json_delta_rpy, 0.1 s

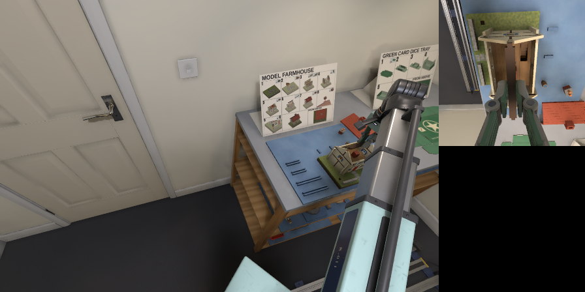R 744 48 1022, 5 -3 -100, 60 80 0, 11. Base. Camera 17 215 1590, 51 38 -77, 59 -81 0

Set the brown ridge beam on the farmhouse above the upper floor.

{"arm": {"position": {"x": 0.7, "y": -0.9, "z": -1.0}, "rotation": {"roll": 0.4, "pitch": 0.3, "yaw": 0.0}, "grip": 0.07}}
